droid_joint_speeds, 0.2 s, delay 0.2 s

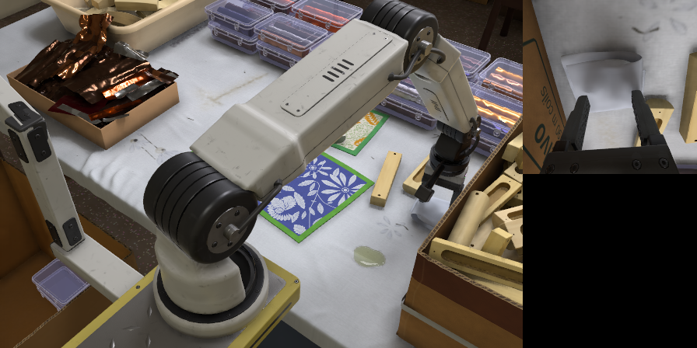R joints 8 71 72 0 37 -17, 643 -77 790, 0 0 -100, -15 99 0, 47. Camera -161 -313 1580, 56 48 -68, 63 -78 -2

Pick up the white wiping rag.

[0.00, 0.11, -0.10, 0.00, -0.01, 0.00, 0.31]
